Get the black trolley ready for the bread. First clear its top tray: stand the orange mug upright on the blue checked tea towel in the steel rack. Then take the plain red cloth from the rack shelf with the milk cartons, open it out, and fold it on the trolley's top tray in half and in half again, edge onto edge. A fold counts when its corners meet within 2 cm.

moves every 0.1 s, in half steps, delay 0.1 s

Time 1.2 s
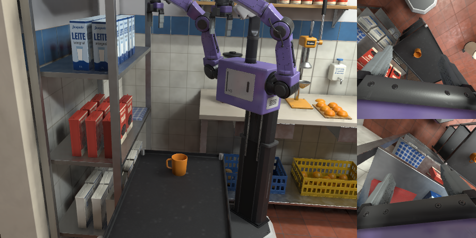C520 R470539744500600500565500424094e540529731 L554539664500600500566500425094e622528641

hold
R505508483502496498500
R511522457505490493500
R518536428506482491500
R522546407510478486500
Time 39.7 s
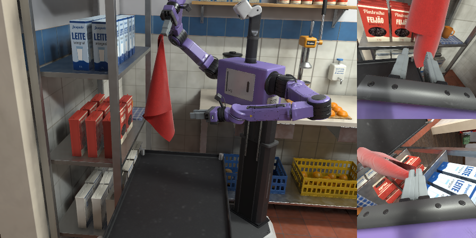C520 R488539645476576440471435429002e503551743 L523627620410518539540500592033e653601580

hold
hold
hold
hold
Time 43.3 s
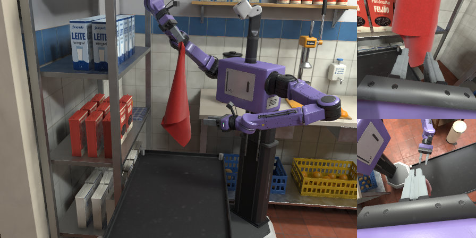C520 R509546647563574475473491404002e505554722 L541636625419517556557500582033e665602583

hold
hold
hold
hold
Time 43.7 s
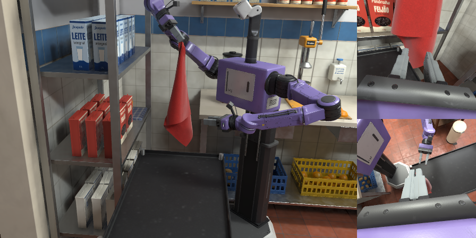C520 R509546647563574475473491404002e505554722 L541636625419517556557500582033e665602583

hold
hold
hold
hold
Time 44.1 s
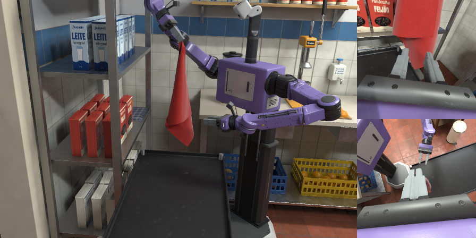C520 R509546647563574475473491404002e505554722 L541636625419517556557500582033e665602583

hold
hold
hold
hold
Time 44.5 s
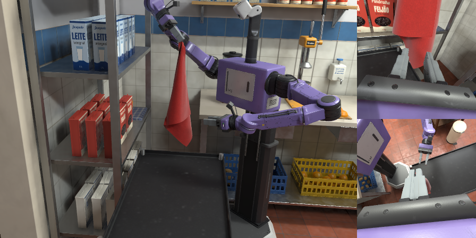C520 R509546647563574475473491404002e505554722 L541636625419517556557500582033e665602583

hold
hold
hold
hold
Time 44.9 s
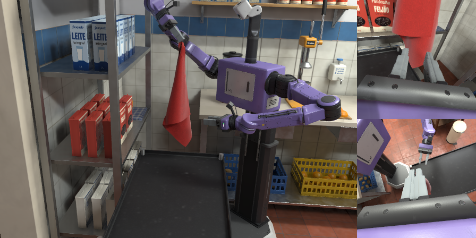C520 R509546647563574475473491404002e505554722 L541636625419517556557500582033e665602583

hold
hold
hold
hold
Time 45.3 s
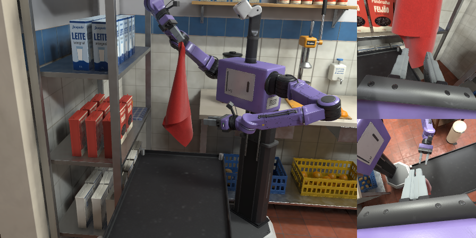C520 R509546647563574475473491404002e505554722 L541636625419517556557500582033e665602583

hold
hold
hold
hold
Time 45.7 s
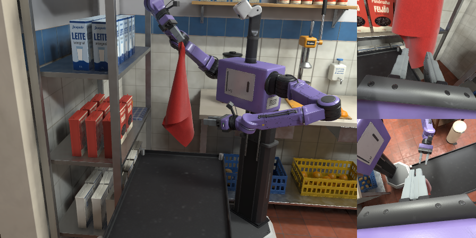C520 R509546647563574475473491404002e505554722 L541636625419517556557500582033e665602583

hold
hold
hold
hold
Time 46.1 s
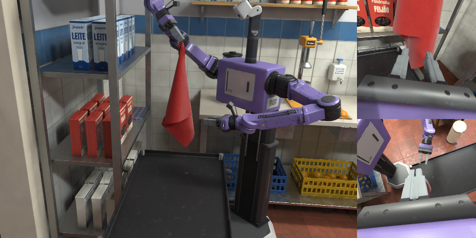C520 R509546647563574475473491404002e505554722 L541636625419517556557500582033e665602583

hold
hold
hold
hold
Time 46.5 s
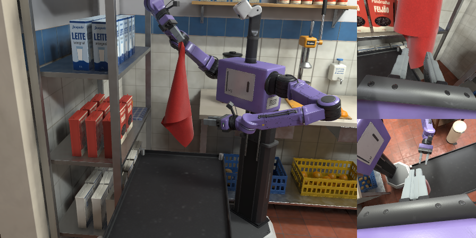C520 R509546647563574475473491404002e505554722 L541636625419517556557500582033e665602583

hold
hold
hold
hold
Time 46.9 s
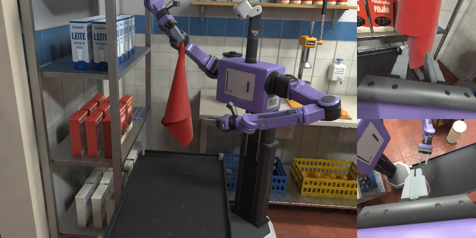C520 R509546647563574475473491404002e505554722 L541636625419517556557500582033e665602583

R498502500504500511500
R494504499507500525500
R494506499508498535500
R495506497509498539500
